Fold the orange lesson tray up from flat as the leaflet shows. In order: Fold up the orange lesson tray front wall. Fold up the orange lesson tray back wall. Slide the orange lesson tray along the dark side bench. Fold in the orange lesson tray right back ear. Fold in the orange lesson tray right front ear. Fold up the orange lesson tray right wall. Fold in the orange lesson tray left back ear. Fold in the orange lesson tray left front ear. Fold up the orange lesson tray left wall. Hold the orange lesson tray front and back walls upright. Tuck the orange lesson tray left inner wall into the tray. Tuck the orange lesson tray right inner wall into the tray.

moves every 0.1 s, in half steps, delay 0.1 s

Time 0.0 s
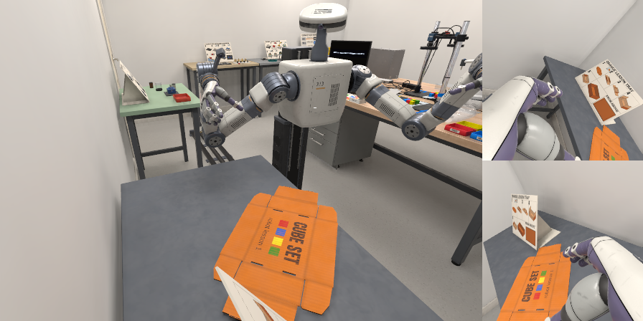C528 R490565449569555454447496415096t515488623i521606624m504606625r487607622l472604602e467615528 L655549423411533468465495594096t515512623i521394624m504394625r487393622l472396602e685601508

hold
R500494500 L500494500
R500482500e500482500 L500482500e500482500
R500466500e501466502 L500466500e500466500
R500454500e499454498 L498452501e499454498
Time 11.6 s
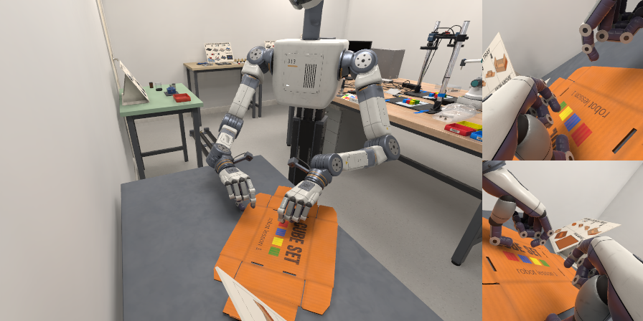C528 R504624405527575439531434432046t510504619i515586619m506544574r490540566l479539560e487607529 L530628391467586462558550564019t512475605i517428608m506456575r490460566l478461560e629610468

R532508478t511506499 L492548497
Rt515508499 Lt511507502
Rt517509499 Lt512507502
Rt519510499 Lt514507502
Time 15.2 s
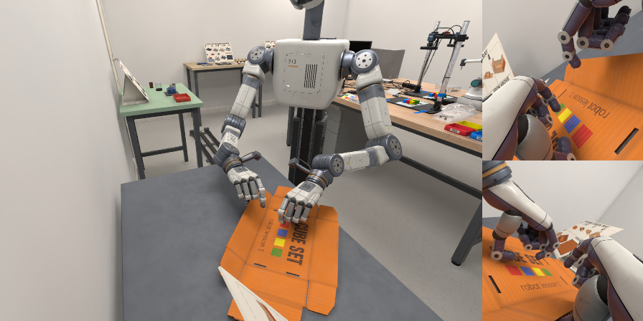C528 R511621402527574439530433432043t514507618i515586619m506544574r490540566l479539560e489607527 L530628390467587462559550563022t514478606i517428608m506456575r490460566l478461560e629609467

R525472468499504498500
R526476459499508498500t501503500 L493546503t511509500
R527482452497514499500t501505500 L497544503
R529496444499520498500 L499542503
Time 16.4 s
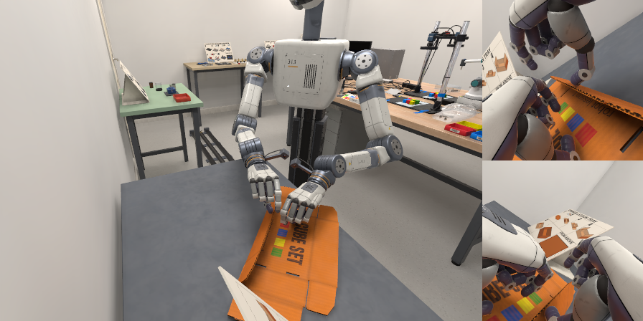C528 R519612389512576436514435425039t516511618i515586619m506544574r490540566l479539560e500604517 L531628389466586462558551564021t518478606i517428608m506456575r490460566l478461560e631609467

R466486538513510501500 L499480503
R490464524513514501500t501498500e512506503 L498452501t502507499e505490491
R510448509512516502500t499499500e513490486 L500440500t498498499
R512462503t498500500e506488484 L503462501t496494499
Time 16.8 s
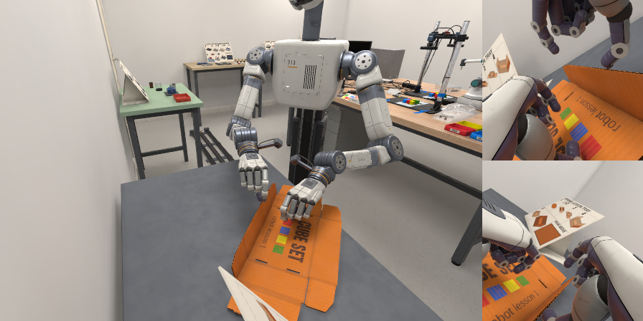C528 R513608397507581442509441419042t518507618i515586619m506544574r490540566l479539560e496607522 L531623390466586462557551564030t522487608i517428608m506456575r490460566l478461560e631608466

R504488500503504501500t498500500e501494493 Lt496493499
Re502500499 L497500499
Rt499500500
Lt499499500
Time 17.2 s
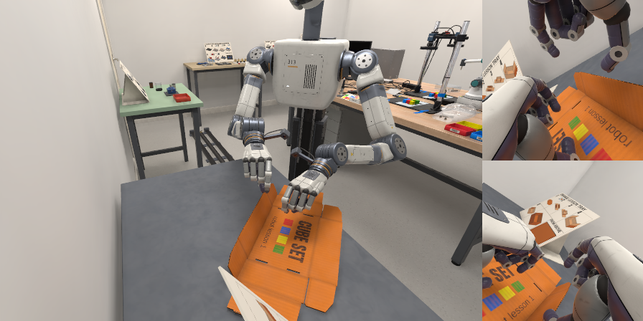C528 R514603397504583444505444417042t516507618i515586619m506544574r490540566l479539560e497605520 L531618390466586462557552564023t517480606i517428608m506456575r490460566l478461560e632607465

hold
L501502502
R501502502 L499502503
hold
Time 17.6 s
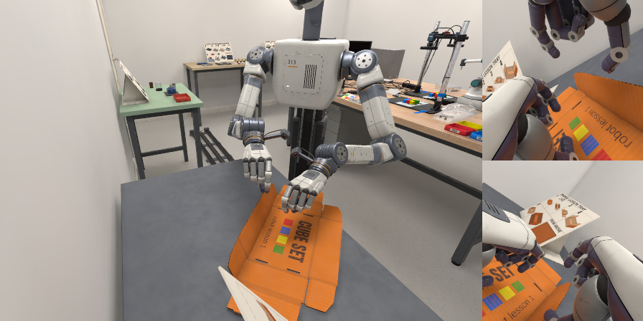C528 R515603397504583444506444417042t515507618i515586619m506544574r490540566l479539560e497605520 L531618390465586461557552564022t516479606i517428608m506456575r490460566l478461560e632607465

R500500500
hold
hold
Le489512511
Le473528529
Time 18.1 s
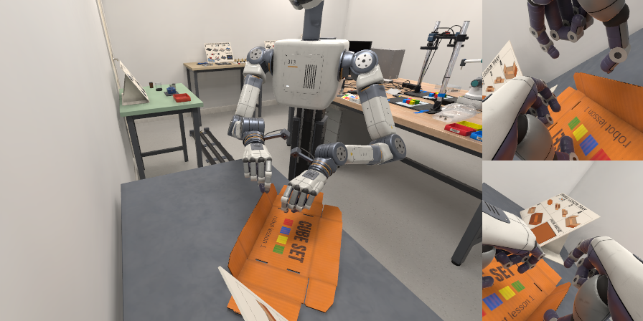C528 R515603397504583444506444417042t515507618i515586619m506544574r490540566l479539560e497605520 L531618390465586461557552564022t516479606i517428608m506456575r490460566l478461560e632607465

Le459536541
Le452534544
Le450532545
Le445528545
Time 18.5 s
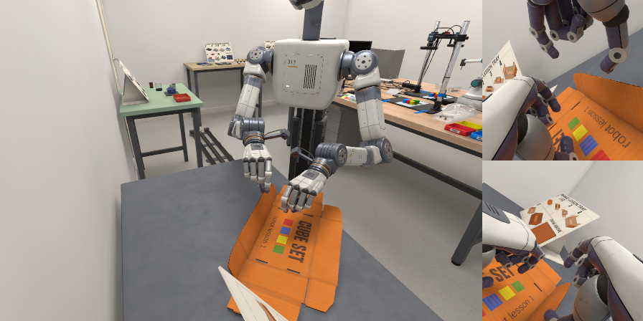C528 R515603397504583444506444417042t515507618i515586619m506544574r490540566l479539560e497605520 L531618390465586462557552564022t516479606i517428608m506456575r490460566l478461560e624613472

R504504498t500502497i500497495 L504500498t500504500i499495500e450522541
R523516482504512500500t501512488i501488489e526496485 L536496487496512502500t499511509i499489511e514504507
R548532464508526499500i501489490e553490467 L571488472493524505500t499512511i499490511
R563548460506526499500t501508494i501495496e552484465 L593486463493530509500
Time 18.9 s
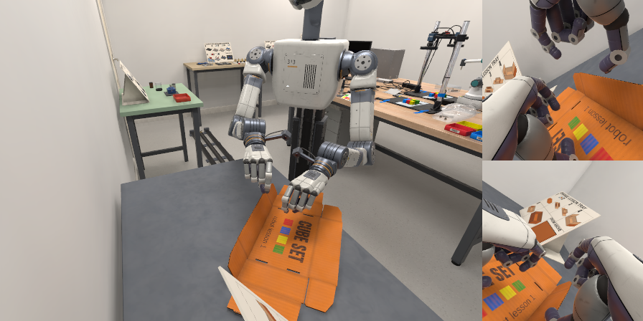C528 R516605396502584445503445416035t516512614i515580614m506544574r490540566l479539560e500605519 L533618389464585462559552562029t516483609i516422611m506456575r490460566l478461560e618617479

R563562465505520502500t500502500i501497497m500500499r500500499l500500499e538482471 L595488462494532511500t498503503i499497502
R544566475503512501500t500502499i500498499m500499500r499500500l501500500e517482478 L588494467493530509500t498502502e594452466
R531570485t500507497i501491497m500500498r500500498l501500499e501482482 L580498468495530509500t500501501i500498501e548474486
R520564491500502500500t501513495i502487496m500500497r500500497l501500497e495486489 L575506472496532510500e512490493
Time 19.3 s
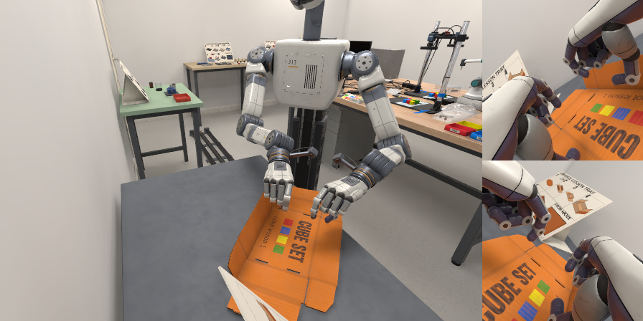C528 R528617389494586449490449415023t516520608i517573607m506543574r490540566l479539559e508601513 L552616382451581467567559545041t514492618i515415619m506456575r490460566l478461560e642608470

R514560496t500499500i500501501m500500501r500500501l500500501e499492494 L575512472495534513500
R510554498t500495501i499507502m500500502r500500502e498496496 L557512480494526511500
R504550498l500500502e497496497 L527504491496512506500
R496554502t502494501
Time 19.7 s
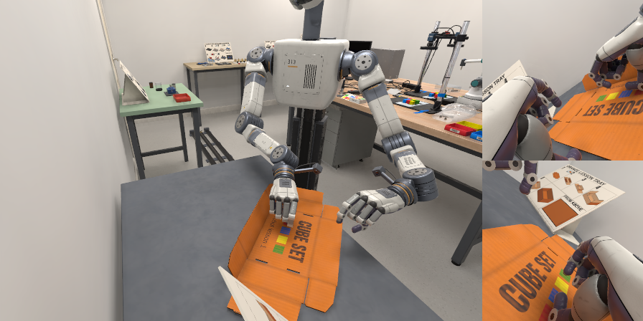C528 R531628387493585448490448415015t514526605i517569607m506543574r490540566l479539559e507599511 L567617377438575476570566527042t515492618i515414620m506456575r490460566l478461560e643606467

Rt505492502
Rt505489503
Rt506486503
R490550498t507485503
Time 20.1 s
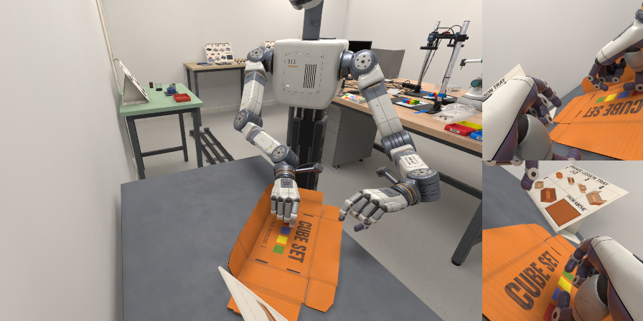C528 R532629388494586450491450414013t513529604i517572607m506543574r490540566l479539560e506597509 L567616378437574476570567526042t515492618i515414620m506456575r490460566l478461560e643606467

Rt508484503
Rt507483503
Rt510481503 L497508488
Rt509480502 L496510486
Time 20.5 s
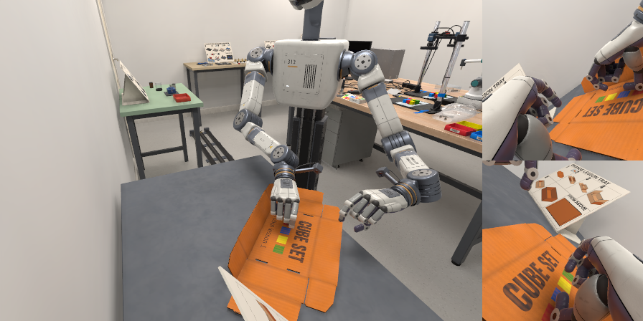C528 R532629388494587451491450414015t514528605i517572607m506543574r490540566l479539560e506596509 L567617378438574476570567526042t515492618i515414620m506456575r490460566l478461560e643606467

Rt508480502 L497510488
Rt508479501
hold
Rt507480500
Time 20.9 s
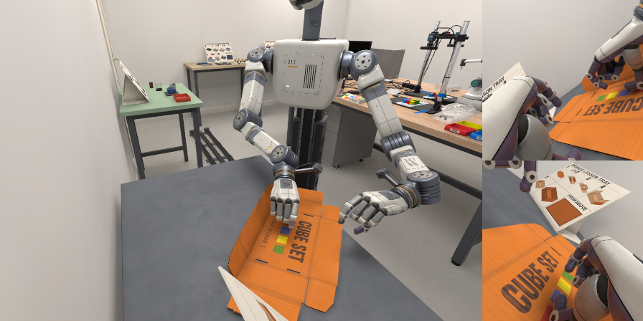C528 R532628387494587451491451414017t515525607i517572607m506543574r490540566l479539560e506596508 L567617377437574477570567526042t515492618i515414620m506456575r490460566l478461560e642606466

Rt507482499
Rt506483499
Rt506485499 L497514493
Rt505486499 L492532491501502502500
Rt505486499 L485544491501504502500
L483542496
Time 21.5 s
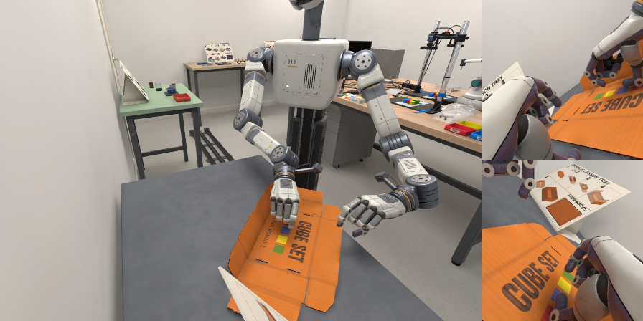C528 R532629387494587451491451413016t514527606i517572607m506543574r490540566l479539560e506596508 L566621376437574477570567525042t515492618i515414620m506456575r490460566l478461560e641606466

Rt504485500e509518516 L480530500
R498550501t504485501 L477518503
R500550500t504485501e510514509 L476510504
R500550500t503485501e508514509 L474510505t501502500
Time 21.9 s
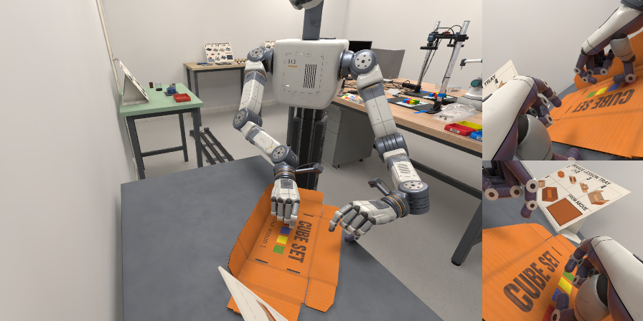C528 R532629387494587451491451413015t512527605i517572607m506543574r490540566l479539560e505596508 L561625378436574477570567524041t514491618i515414620m506456575r490460566l478461560e637607467

R499548498t504485501e508514509 L473510503
R501548497e510512509 L472510505
R498548496e510514509 L469512504
Lt507499501
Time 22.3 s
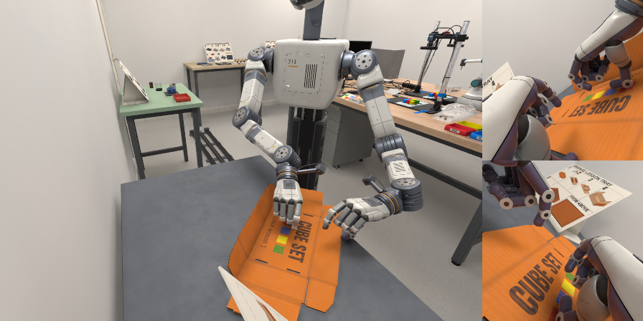C528 R534629387493587451492451413016t507526605i517572607m506543574r490540566l479539560e504594507 L559624379438575477570567525045t509495618i515414620m506456575r490460566l478461560e636608468

Lt509497501
Lt511496501
Lt513495500
L477516501t514495500
L474514505t515494499
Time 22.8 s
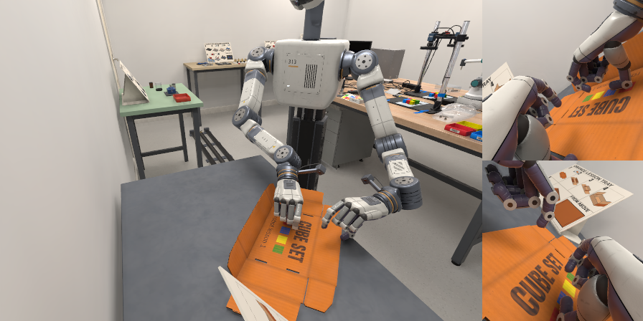C528 R534629387493587451492451413017t507526605i517572607m506543574r490540566l479539560e504593506 L558624379438575477571566524046t509496619i515414620m506456575r490460566l478461560e637608467

L471514508
L469512509t517493499
L470510511t518493499
Lt519492498
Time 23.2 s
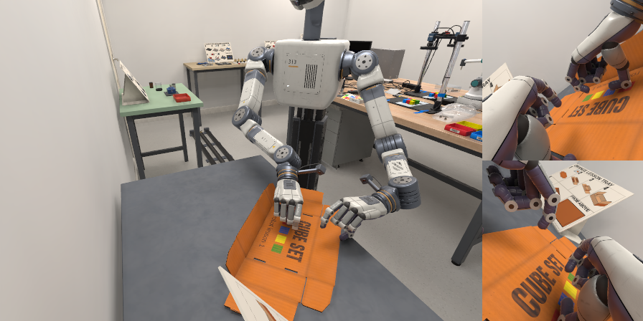C528 R534629387493587452492451413018t505524605i517572607m506543574r490540566l479539560e504593506 L557624380439575476571566524045t507495619i515414620m506456575r490460566l478461560e637608468

L475508506t521492498
L475504506503500507500t522492497
L473498507504500509500t523491497
L473496507t523491496
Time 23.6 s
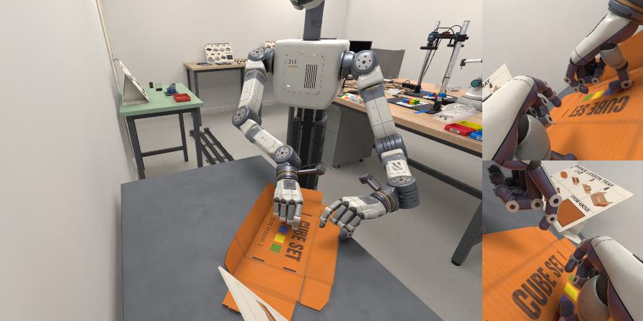C528 R533629387492587452493451413021t504522605i517572607m506543574r490540566l479539560e504593506 L557624380438575476571566523044t508494619i515414620m506456575r490460566l478461560e637609468

L475494506
L475490506t521491496
L471486508
L467482510t519492496
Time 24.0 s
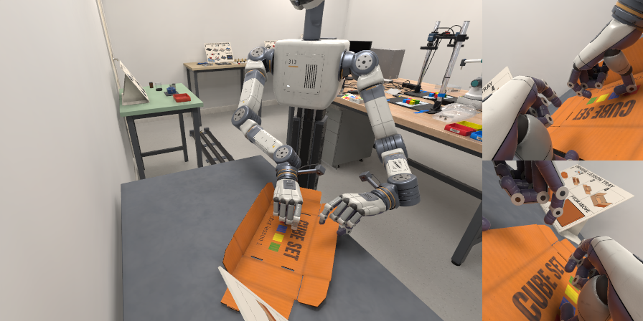C528 R533629387491587452494451413024t503519605i517572607m506543574r490540566l479539560e504593506 L557621381438574476571567523042t512492618i515414620m506456575r490460566l478461560e637609468

L465486510
Lt517495498
L476512506t514499500
Lt512503501
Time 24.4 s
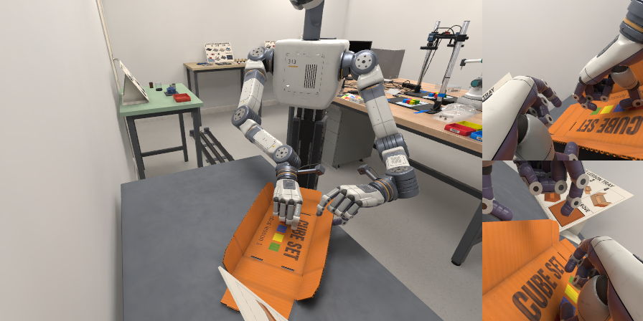C528 R533629387492587452494451413023t504520605i517572607m506543574r490540566l479539560e504593506 L554615382437574476570568523034t517484615i515414620m506456575r490460566l478461560e637608467

Lt510505502
L486520502t509507503
L498506496t509509503
L513492490504502500500t509509503
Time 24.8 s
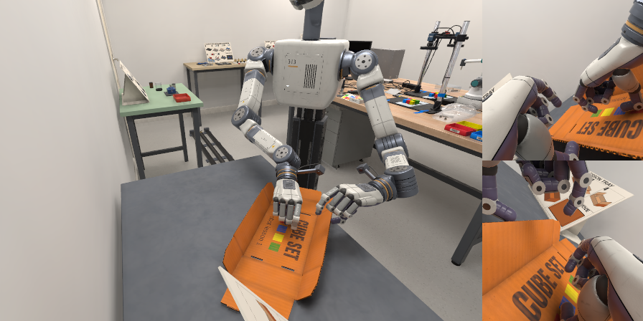C528 R533629387492587452493451413023t504520605i517572607m506543574r490540566l479539560e504593506 L554615382436573476569568524035t517485616i515414620m506456575r490460566l478461560e637608467

L524500481504500498500t508506501
L533518475t506501499
L532544478t496499500
L519560483t491499500
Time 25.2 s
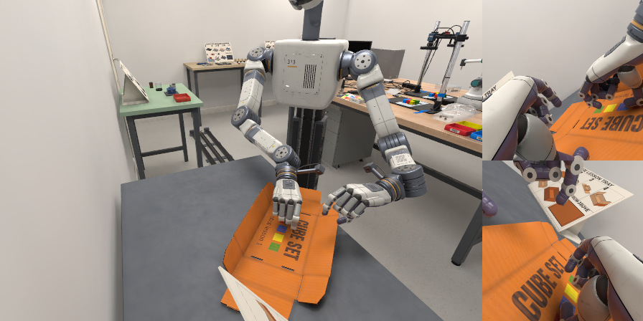C528 R533629387492587452493451413022t504521605i517572607m506543574r490540566l479539560e504593506 L559615380437574478570567524044t525494618i515414620m506456575r490460566l478461560e639606466

L499556494t491498500
L483540501
L472520505t498499500e493504505
L470506506t499500500
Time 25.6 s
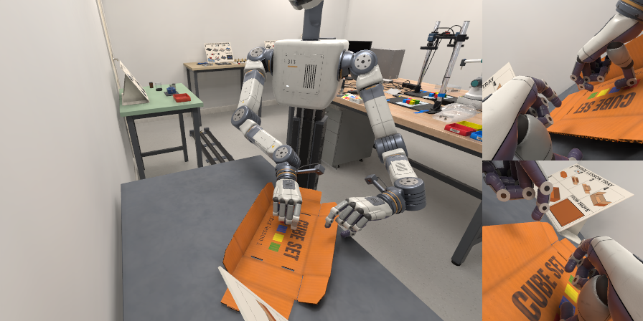C528 R533629387492587452493451413022t504520605i517572607m506543574r490540566l479539560e504593506 L559624380437574478570567524043t516493618i515414620m506456575r490460566l478461560e637609468

L471494504
L475484502
L477474501
L475472502
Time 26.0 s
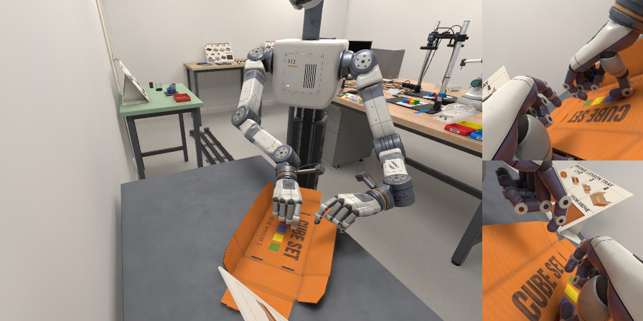C528 R533629387492587452493451413022t504520605i517572607m506543574r490540566l479539560e504592506 L554622382437574477570567525043t515493618i515414620m506456575r490460566l478461560e636609468

R496546502 L468476496501498502500
R494544502e503522516 L460480489501494502500
R491540504e495518515 L453484485502490504500t501497500
R489538505e495518515 L445486484500486504500t502496500
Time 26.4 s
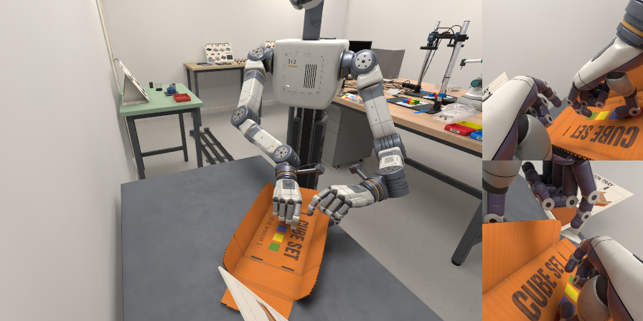C528 R533629387492587452493451413022t504521605i517572607m506543574r490540566l479539560e503592506 L548616383437574476570567526046t514496619i515414620m506456575r490460566l478461560e635608467

R489536505e495518515 L443496483501482502500t502495500
R489534505e495518515 L443508483500476500500t502494499
Re500520515 L445518484500474500500
L453522485501474502500
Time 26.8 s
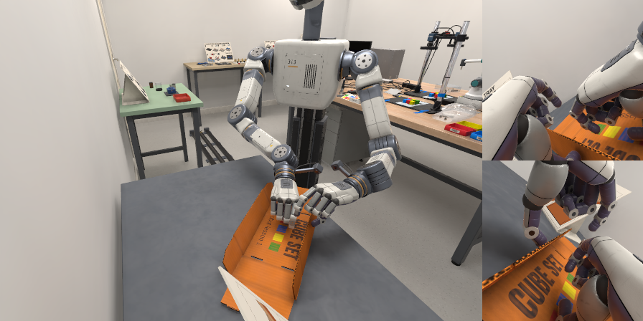C528 R531629388493587451492451413020t508523606i517572607m506543574r490540566l479539560e499591506 L538614379440574468565568535043t513493619i515414620m506456575r490460566l478461560e629609466

L481510495502494499500t504498499
L512494508504516494500
L539486514504528494500t505501500
L549488518505532496500
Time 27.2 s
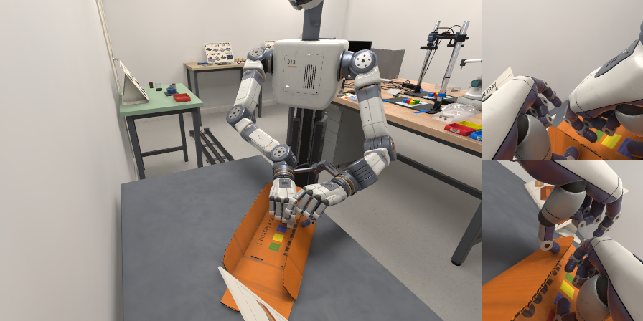C528 R531629388494587451491451414020t510523606i517572607m506543574r490540566l479539560e499591506 L534614379443575466565566538039t514489617i515414620m506456575r490460566l478461560e628608466

L551494513504532494500t503503501
R496532502 L547498508504530490500
R498512501e493502505 L544500505505528487500
R498486501e477482497 L539494505506528484500t500502500
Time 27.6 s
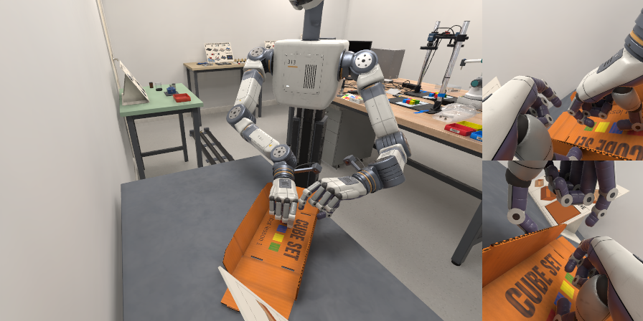C528 R531629388494587451491451414020t510523606i517572607m506543574r490540566l479539560e499591506 L545612384441579481576561523042t517492618i515414620m506456575r490460566l478461560e636604462

R500458500t505491500e466466491 L535480511506528482500t499501500
R499440503t505497499e465460489 L531464517502528484500t498500500
R500454504t502505499e478474494 L520470516502520490500t498500500
Rt500507499e493492499 L507488506
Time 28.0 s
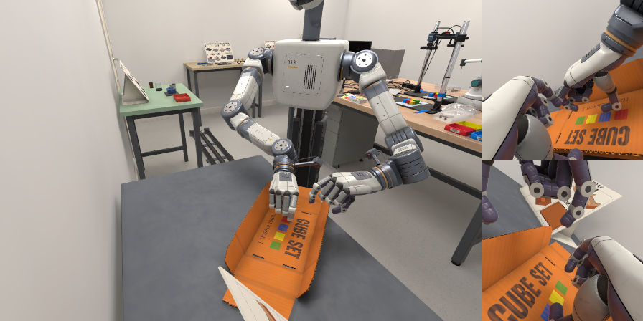C528 R531621388493586450490449415029t517514608i517572607m506543574r490540566l479539560e492584504 L553608387449586495585552508043t517493618i515414620m506456575r490460566l478461560e640596456

Lt499500500
Rt499503500 L499504498500500500500
L500502500
hold
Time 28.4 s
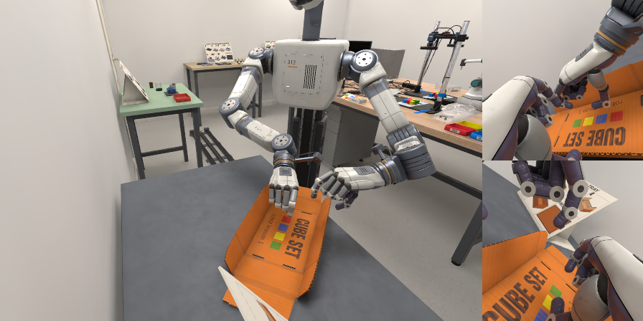C528 R530619388494586449489449415022t517520607i517572607m506543574r490540566l479539560e491583504 L554606388450586498586550505043t515493618i515414620m506456575r490460566l478461560e640595455

L501500502
R500500500 L500498504
L501498506
hold
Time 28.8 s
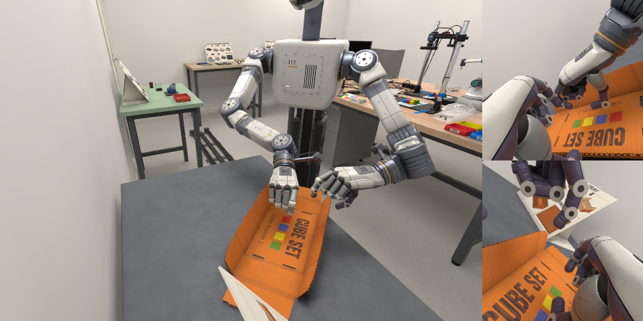C528 R530619388494586449489449415022t517521607i517572607m506543574r490540566l479539560e491583504 L554606388450586497586550505043t515493618i515414620m506456575r490460566l478461560e640595455

L501500502
hold
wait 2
Lt500504501i500494500m500500503r500500501
Lt501517502i501480498m499492519r499500512l500500502
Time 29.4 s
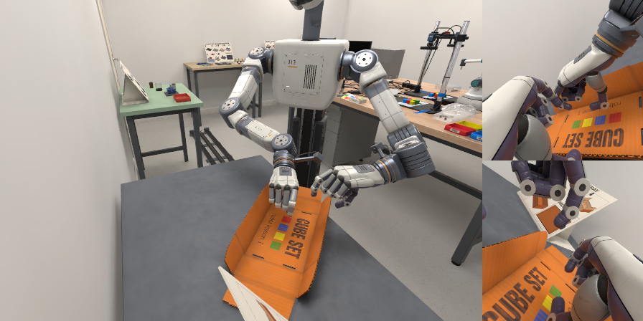C528 R530619388494586449489449415022t517521607i517572607m506543574r490540566l479539560e491583504 L554606389450586497586550505043t515493618i515414620m506456575r490460566l478461560e641595455

Lt501533496i504468493m498460538r497479539l499495527
Lt500535489i505469491m497427532r496439545l495464545
Lt499526486i505477489m497429512r498414522l489423526
Lm501457496r500438501l492424498
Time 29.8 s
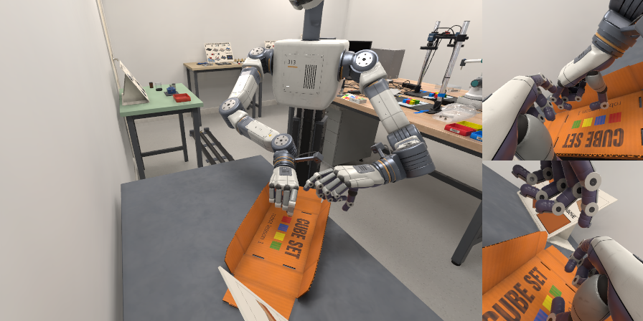C528 R530619388494586449489449415022t517521607i517572607m506543574r490540566l479539560e491583504 L554606389450586497586550505096t516524616i519382614m503418614r487438607l478455590e641595455

Li501495496m501480493
Lr501488494
R500496500 L501500502499502498500t500496503i500504504m501502503r500499502l502503503
R496466502 L509506505498514496500t501488510i500512510m500511510r500508508l502511510
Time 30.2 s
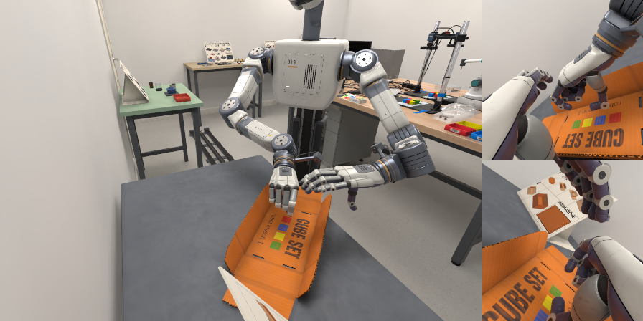C528 R530619388494586449489449415022t517521607i517572607m506543574r490540566l479539560e491583504 L554606389450586497586550505096t515537606i521371607m504371609r487374607l470379589e641595455

R492432508 L515512511499528492500m500512509r500512509l502511510
R477430523 L520516516500536489500t500490508i500512509m500512509r500513509l501511509
R461448541500498500500e435480526 L520518517497538488500t500493504i500511508m500513508r500512507l500511507
R444468557e420488543 L521522519497538488500i500512507m500512506r500512505l500512507
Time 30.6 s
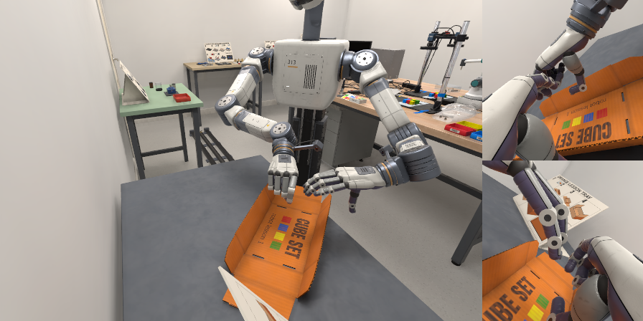C528 R529608390493586449489449415022t517521607i517572607m506543574r490540566l479539560e486580505 L557608391454589505588546490096t515525616i521383617m504384619r487384616l472391599e638592452

R438482568499496498500e417496555 L517522519500534489500t500496502i500515506m500513503r500512503l500510505
R436490575 L509528516501526491500t500494504i500514503m500512501r500510501l500511504
R434490576502496499500 L499536513499518494500t500492504m500512500r500513500l500511503
R430488575 L489544511498510496500t500487504i500511500m500511500r500512500l500508501
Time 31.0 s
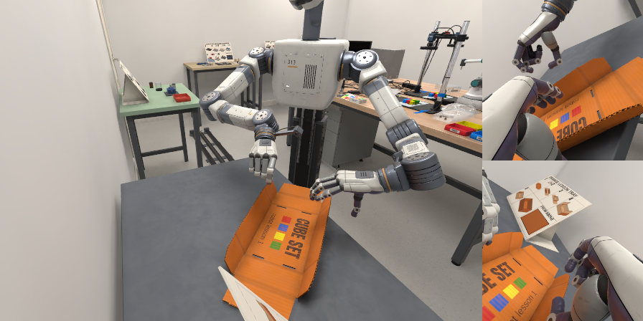C528 R516603404495585448491448415022t517521607i517572607m506543574r490540566l479539560e469579516 L561613395463592514586539467096t515518620i521400626m504400625r487400622l472407608e634588449

R426486577500496500500e427482579 L484548509499504498500t500487503i500511500m500512500r500512500l500506500
R429488578500496500500e429476584 L490532507t500487502i500511500m500512500r500512500
R427488579502496499500 L496512502t500486501i500510500m500505500r500505500l500502500
R429488578502496499500 L500500500t500489500i500504500m500505500r500505500
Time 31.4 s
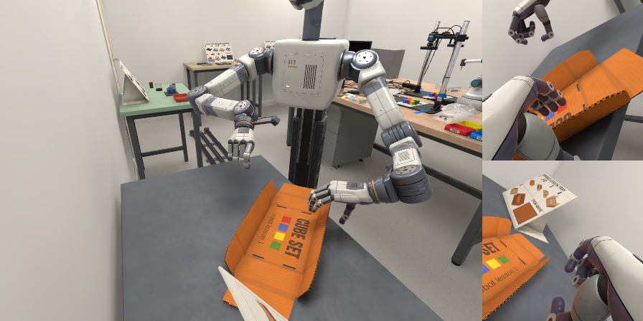C528 R501600420496585448493448415022t517521607i517572607m506543574r490540566l479539560e453576533 L558622397466593515585538463073t515503625i521414626m504415626r488415622l472417609e631590449

R430488575 L500500500t500491500i500504500
R431488573500496500500 Lt500491500r500502500
R431488573e463458596 Lt500494499i500506499m500503499
R430488575500496500500 Lt500499500i500501500m500501500
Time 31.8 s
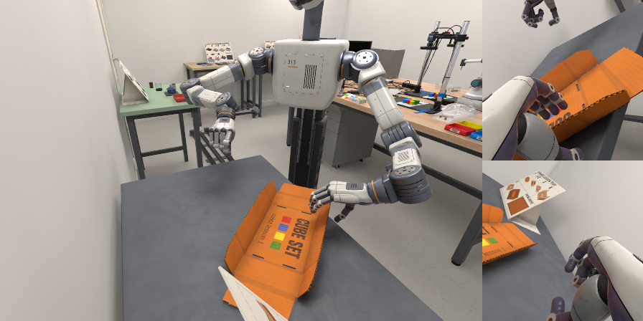C528 R486597437497586448495448415022t517521607i517572607m506543574r490540566l479539560e443571553 L559622397465593515585538463055t515490625i521420626m504420626r488420622l472418609e631590449

R430488575 Lt500494499i500503499m500502499
R432488575502496499500 Lt500499500i500497500m500499500
R436488570 Li500498500
R459490546
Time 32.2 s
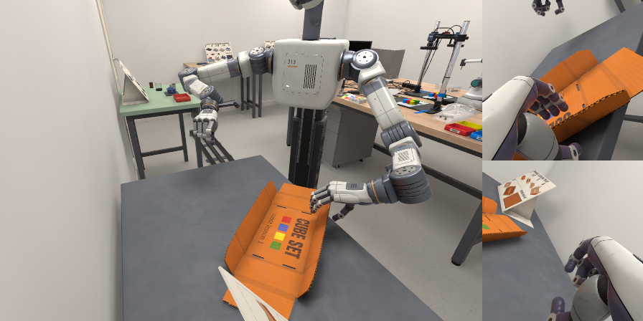C528 R471594453498586448498448414022t517521607i517572607m506543574r490540566l479539560e438561575 L558622397465593515585538463047t515484624i521423625m504422625r488420622l472418609e631590449

R483496516
hold
R499502498500500500500
hold
